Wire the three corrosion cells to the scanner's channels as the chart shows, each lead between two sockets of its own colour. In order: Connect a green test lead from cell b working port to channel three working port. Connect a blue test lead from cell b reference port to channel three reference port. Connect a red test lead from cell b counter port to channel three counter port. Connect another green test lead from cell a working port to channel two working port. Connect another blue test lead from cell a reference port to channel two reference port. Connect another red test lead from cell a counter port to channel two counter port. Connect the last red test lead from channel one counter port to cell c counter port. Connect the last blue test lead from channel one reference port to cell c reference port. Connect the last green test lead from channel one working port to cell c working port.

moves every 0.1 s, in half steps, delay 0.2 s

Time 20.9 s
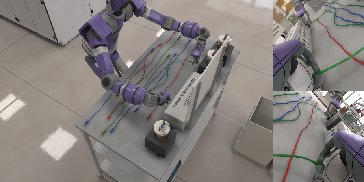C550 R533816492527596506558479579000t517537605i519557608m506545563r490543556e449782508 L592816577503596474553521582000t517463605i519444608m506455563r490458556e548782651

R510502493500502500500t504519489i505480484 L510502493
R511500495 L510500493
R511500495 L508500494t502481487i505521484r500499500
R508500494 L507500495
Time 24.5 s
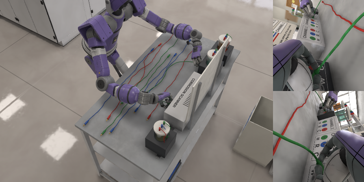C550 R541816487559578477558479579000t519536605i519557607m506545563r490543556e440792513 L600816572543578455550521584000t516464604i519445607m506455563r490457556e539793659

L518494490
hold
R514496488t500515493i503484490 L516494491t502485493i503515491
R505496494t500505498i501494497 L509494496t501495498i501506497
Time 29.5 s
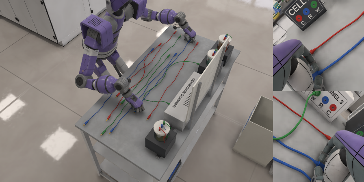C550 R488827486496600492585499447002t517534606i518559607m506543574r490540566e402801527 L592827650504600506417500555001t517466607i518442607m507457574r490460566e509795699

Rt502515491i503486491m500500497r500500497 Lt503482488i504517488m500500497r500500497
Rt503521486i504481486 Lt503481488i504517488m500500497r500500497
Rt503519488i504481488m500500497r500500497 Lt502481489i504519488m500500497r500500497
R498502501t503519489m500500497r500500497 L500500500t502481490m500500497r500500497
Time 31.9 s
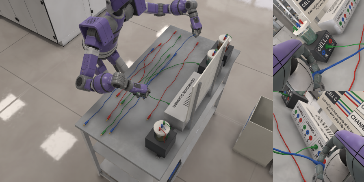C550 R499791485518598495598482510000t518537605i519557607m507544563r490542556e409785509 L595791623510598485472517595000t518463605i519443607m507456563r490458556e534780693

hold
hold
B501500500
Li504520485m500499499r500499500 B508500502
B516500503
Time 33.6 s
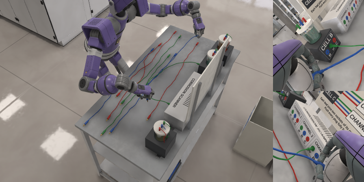C550 R505791482519598496598482511000t518537605i519557607m506545562r490543555e414785505 L599791620510598485472518594000t518463605i519444607m507455562r490457556e538780691

R547548509498450487500 L487544420488552493500
R547552509498450487500 L487550417487558492500
R549552508498448487500 L487552417486558493500
R549552505498448487500 L492554421486556493500
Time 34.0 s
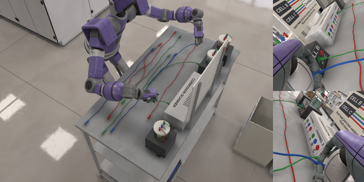C550 R514801484527596503586474543000t518537605i519557607m506545562r490543555e423788506 L597800605507596474507525597000t518463605i519444607m507455562r490457556e541785681

R546550503498452487500 L499554431488550493500
R536542500498460489500 L502546450491540494500
R528532498499468491500 L504536466492530496500
R513516498499484496500 L503520483495516496500
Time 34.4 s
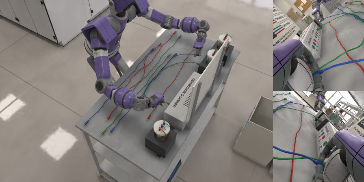C550 R525812486534593514562467571000t518537605i519557607m506545562r490543555e439788505 L595811588499593464544533583000t518463605i519444607m507455562r490457556e547787663

R504506499499494498500
R499500498497500499500
hold
hold
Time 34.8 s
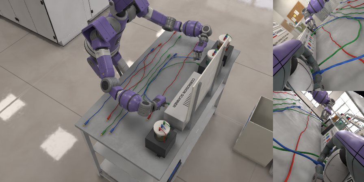C550 R527815486535592518553465578000t518537605i519557607m506545562r490543555e448785505 L595815585497592461553535577000t518463605i519444607m507455562r490457556e550786655

R504508495502494499500t502518490i505480484 L508508497497504502500
R509514492503488498500 L512514497493508504500
R512516492503486498500 L513516494493510504500
R510512493503490498500 L510512493493508504500
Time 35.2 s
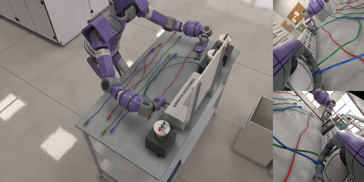C550 R528816485535592519550465579000t518537605i519557607m506545562r490543555e449785505 L596816585495591460554537575000t518463605i519444607m507455562r490457556e550785654

R508506494502494499500 L510506493
R508502494 L510502493t503482491i504520483
R510500493 L510500493
R510500493 L508500494
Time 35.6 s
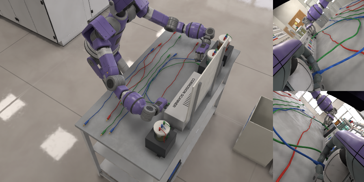C550 R530818484535591523544462581000t518537605i519557607m506545562r490543555e457780504 L598818583491589456557541571000t518463605i519444607m507455562r490457556e553782647

R508500494 L507500496
R506498494 L507500496
R504498495499502498500 L505498497499498498500
R505498497498504497500 L505498497498496497500
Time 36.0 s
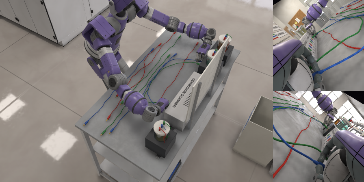C550 R532818482535591523545462581000t518537605i519557607m506545562r490543555e460777504 L600818582491590456557541572000t518463605i519444607m507455562r490457556e554779645

R505496497494510492500 L506496498496492493500
R504494495492514488500 L506494498493486490500
R504490495493514486500 L506490498492484488500
R506488494494514487500 L508488497492484488500
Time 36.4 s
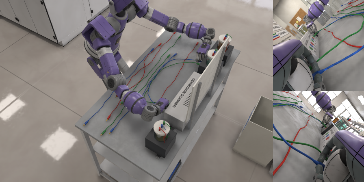C550 R532818482539590519547463580000t518537605i519557607m506545562r490543555e458779504 L601818582495589454555540573000t518463605i519444607m507455562r490457556e554781646

R506492494494514487500 L508490497491484490500
R504492495495514489500 L506492498492484491500
R502492496 L504494499496490493500
R502492496498504497500
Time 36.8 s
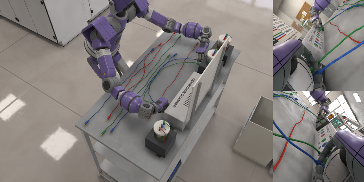C550 R533817481548587510551463578000t518537605i519557607m506545562r490543555e450786506 L602816581507586450550540577000t518464606i519443608m507455562r490457556e549787652

hold
hold
R501496497496506491500 L506496501494496494500
R501496497492510484500 L506496501489494488500
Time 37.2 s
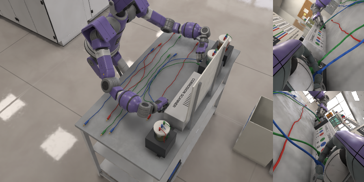C550 R534816481549587508552463577000t518537605i519557608m506545562r490543555e448787507 L602816581510586450549540578000t518464606i519443608m507455562r490457556e547789654

R501496497489510483500t502518490i505479483 L504494499489492483500
R502494496489510483500 L504494499489492483500
R502494496488510482500 L504496499488490482500
R502496496487510480500 L504498499485488478500
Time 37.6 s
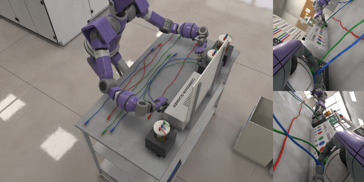C550 R534816481557582501553463576000t518536606i519557608m506545562r490543555e444791509 L602816580519582445549540577000t518464606i519443608m507455562r490457556e545792656

R504498495487510480500 L506498501485488478500
R504496495488508482500 L507498500488490482500
R507496493494504492500 L511498498
R512498489502500499500 L514498495500500500500
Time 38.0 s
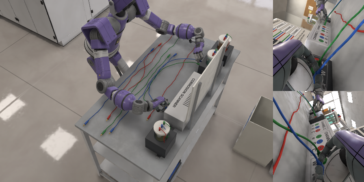C550 R534816481566574489553463576000t518536606i519557608m506545562r490543555e439796513 L602816580533573440550541577000t519464606i519444607m507455562r490457556e539797660

R514498488504500502500 L519498492502500503500
R515498487 L520498491
R514498485 L519500492501498502500
R513498487 L517500493
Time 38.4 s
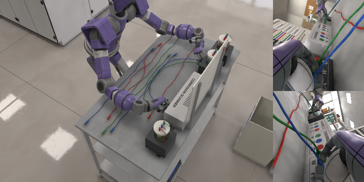C550 R536816480567574490553462576000t518536605i519556607m506545562r490543555e440796513 L604815579534572440550541577000t519464606i519444607m507455562r490457556e539797659

R515496487 L519498492
R517496486500502500500 L520498491
Rt503520488i504482488 Lt501480487i503519487
hold
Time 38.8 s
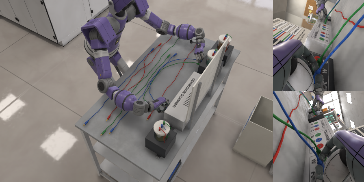C550 R536816480567574490553462576000t518537605i519556606m506545562r490543555e441796513 L604816579533573440550540577000t520464605i520444607m507455562r490457556e540797658

hold
hold
R503494493t501515492i503486493 L509498499498498501500t500485492i502515490
R494492499t500504497i501496498 L499496503t500495498i501506497
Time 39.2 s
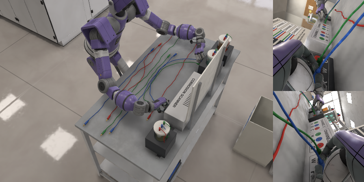C550 R537816480567574490553463576000t520538605i519555605m506545562r490543555e442796513 L605816579533573440550540577000t520464604i520443607m507455562r490457556e540796658

R493492500501500502500t500499500i500501500 L496496505t500501500i500500499
R491488501t500498500i500502499 L494492506t500502500i500499499
R491480504t500498501i500502499 L490482507500500500500t500502501i499499500
R487472506504504502500t500498500i500502499 L485468510500498500500t500502500i500498500
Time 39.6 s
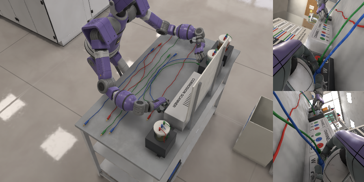C550 R536816480567574489553463576000t520536606i519557607m507545562r490543555e440796513 L604815579533573440549541577002t520465605i520442608m507455562r490457556e539797659

R483468511508520509500t499496499i499503499 L475454517503488505500t500504500i500494500m500501502r500501501
R482466512513536515500i499503500 L467446527506474513500t498504500i499495500m500501506r500501505
R478466515517542518500t499498500i499504501m500499505r500498504 L467448544509462520500t498502500r500503506
R478466517518544517500i499503502m500498507r500497506 L475456563510452525500t498501500i499499500m500500506r500502507
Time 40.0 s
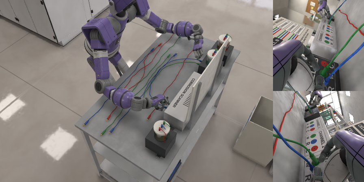C550 R533810481562577486562462569006t519531606i518560605m507545562r490543555e436797513 L600808582535574443543541580007t520469605i519438607m507455563r490457557e537797664

R475470517517544515500t499499501m500499508r500497507 L500472575508450526500t499500500i499499500m500500506r500501505
R473474518517544515500i500502501m500500506r500499506 L525486580508450526500t499500501
R470476516517544518500m500500505r500500504 L540494581511450527500m500500503
R466480511518544519500m500500502 L545498581512448528500r500500501
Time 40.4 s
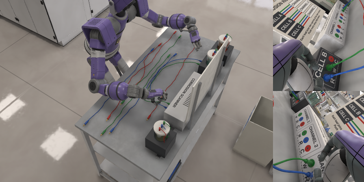C550 R527804484546586478585465540009t518530606i518563607m507543570r490540562e426797514 L598800597538584462506539592010t518471606i518436607m507456572r490460565e531796679

R467488498518544517500m500500502r500500501 L547502580511448527500
R467500486518544517500r500500501 L549506580512448525500
R473512477517544518500 L551510579512448525500
R478518471518544519500 L550514577512448525500e519482499
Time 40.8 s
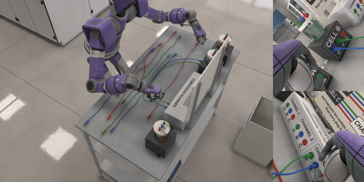C550 R519801485528594478596473506010t518529606i518565608m507543574r490540565e422797514 L607801615531593482464529589010t517471607i518435607m507456574r490460566e531791686

R481522469518544519500 L549518576512448525500
R481522469517542518500 L547522570511452524500
R483524471517544518500e532502500 L541528561510456522500
R487522473514540517500 L531528546510466518500
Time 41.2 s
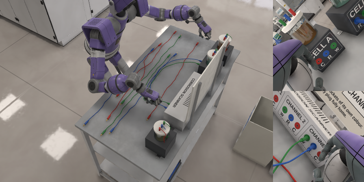C550 R514805479508599485595488472010t518529606i518565608m507543574r490540566e425797513 L617804632515599500429511570010t517471607i518435607m507456574r490460566e535787687

R492514484508526512500 L517518525507480510500
R497504495
hold
hold
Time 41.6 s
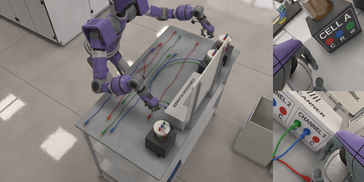C550 R511809475496600493586500449010t518529606i518565608m507543574r490540566e431797513 L623809641504600507416499554010t517471607i518435607m507456574r490460566e539784685

L500500500 B499500500
B491497500
B477492500
B464488499
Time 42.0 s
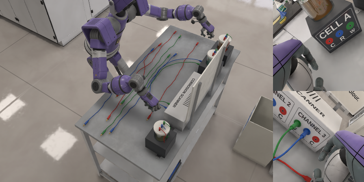C550 R511809475496600493586500450010t518529606i518565608m507543574r490540566e431797513 L622809641504600507416500554010t517470607i518435607m507456574r490460566e539784685

R491496501 L491494501499500498500 B458486499
B463487499
B475491500
hold
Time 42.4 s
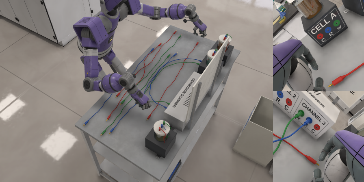C550 R494808480496600493586500449010t518529606i518565608m507543574r490540566e417797517 L606808645504600507416500554010t517471607i518435607m507456574r490460566e526784688

hold
hold
hold
hold
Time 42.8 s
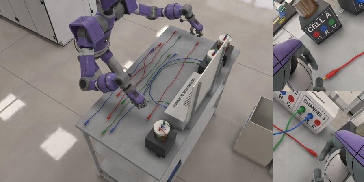C550 R491809480496600493586500449010t518529606i518565608m507543574r490540566e411797519 L603809646504600507416500554010t517470607i518435607m507456574r490460566e519784690

hold
hold
R514510493 L504514495
R527520486 L505526489
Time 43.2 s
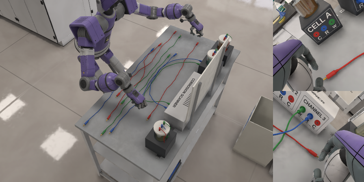C550 R491809480496600493586500449010t518529606i518565608m507543574r490540566e411797518 L603809646504600507416500554010t517470607i518435607m507456574r490460566e519784690

R541532482 L509538484
R549538476 L510546483
R552546477 L509550482
R548550477 L509548484
